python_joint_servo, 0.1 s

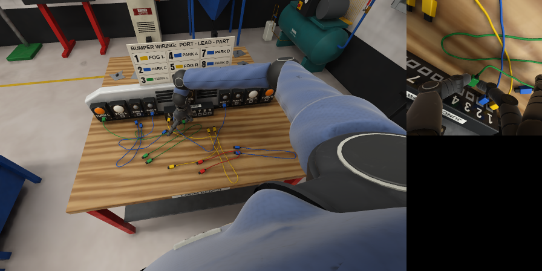R joints 64 43 -86 89 -69 -32 32, 824 -320 905, 23 -11 -97, -13 98 -14, 67, tips 0 -18 173, 15 126 155, -15 16 178. Torso joints 944. Base. Head -30 53. Camera 122 -46 1752, 52 -30 -80, -51 -86 0
arm.servo_j([1.124, 0.752, -1.494, 1.548, -1.210, -0.563, 0.550])
arm.gripper.move(0.067)
arm.move_thumb(0.000, -0.018, 0.173)
arm.move_index(0.015, 0.126, 0.155)
arm.move_middle(-0.015, 0.016, 0.178)
torso.move(0.944)
base.move(0.000, 0.000, 0.000)
head.move(-0.532, 0.918)

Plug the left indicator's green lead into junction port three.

arm.servo_j([1.122, 0.754, -1.492, 1.549, -1.213, -0.558, 0.554])
arm.gripper.move(0.063)
arm.move_thumb(0.000, -0.016, 0.172)
arm.move_middle(-0.015, 0.013, 0.178)
